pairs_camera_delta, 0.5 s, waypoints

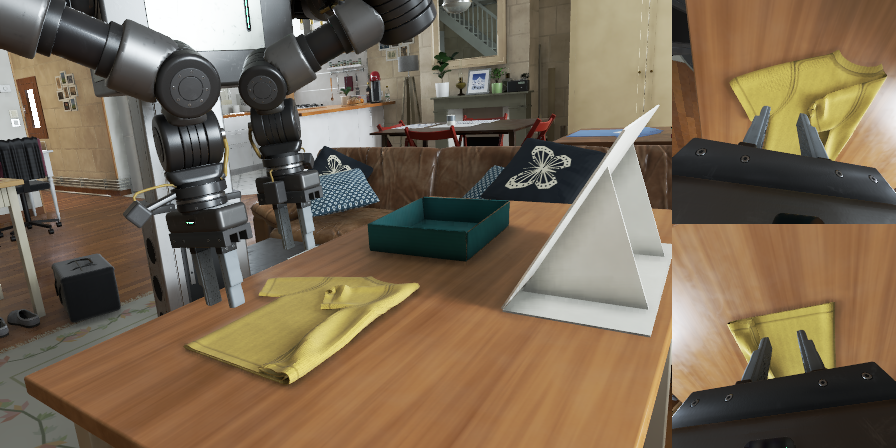R -149 95 693, 18 97 17, -78 4 62, 36. L -66 31 915, 16 97 19, 79 -2 -61, 38. Base. Camera 338, -8 -97 -24

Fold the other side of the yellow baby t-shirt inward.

R: position x=-48 y=+11 z=+42 rotation rx=+3.7 ry=-1.5 rz=+4.7 | L: position x=-54 y=+12 z=+45 rotation rx=+3.0 ry=-1.2 rz=+3.8 | base forward=+0 left=+0 turn_left=+0.0
